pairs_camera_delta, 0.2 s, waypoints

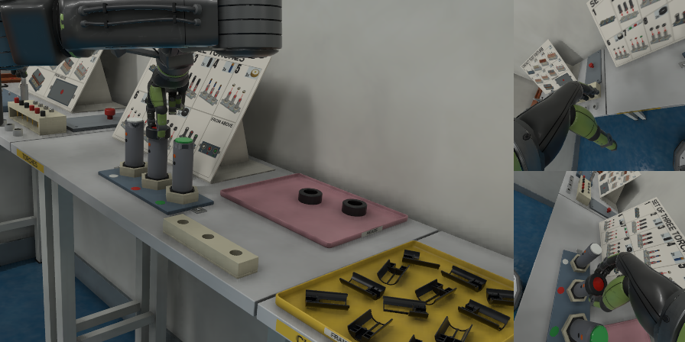R -195 -83 1183, -7 95 30, -29 -31 91, 40, tips 15 19 124, 24 74 125, 6 74 125, -9 41 58, -21 40 52. L -566 -212 1316, -6 95 30, -46 24 -85, 96, tips 15 12 123, 21 -106 124, 4 -106 125, -13 -107 122, -28 -104 102. Base. Camera 422, 7 -95 -31

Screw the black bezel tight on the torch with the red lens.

R: position x=-1 y=+1 z=+0 rotation rx=-1.4 ry=+18.0 rz=+5.8 grip=-15 thumb thumb_x=+3 thumb_y=+17 thumb_z=-3 index index_x=-1 index_y=-9 index_z=-1 middle middle_x=+0 middle_y=-7 middle_z=-2 ring ring_x=-1 ring_y=+1 ring_z=-1 little little_x=+0 little_y=+1 little_z=-1 | L: position x=+0 y=+0 z=+0 rotation rx=+0.0 ry=+0.0 rz=-0.1 | base forward=+0 left=+0 turn_left=+0.0
